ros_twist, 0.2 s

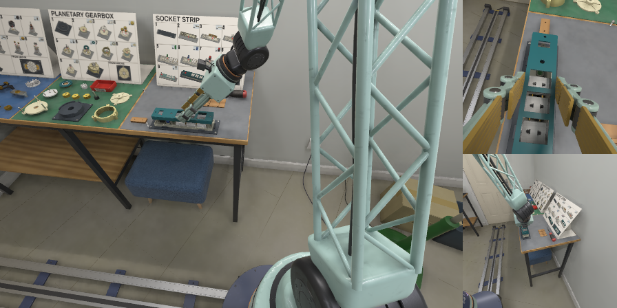R 717 145 71, 30 61 -73, 90 -44 0, 53. Base. Camera 53 186 591, 61 -20 -77, -32 -95 0

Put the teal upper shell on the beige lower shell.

twist: {linear: {x: -0.002, y: 0.001, z: -0.030}, angular: {x: 0.00, y: 0.00, z: 0.00}}
gripper: {position: 0.044}
cmd_vel: {linear: {x: 0.000, y: 0.000}, angular: {z: 0.00}}
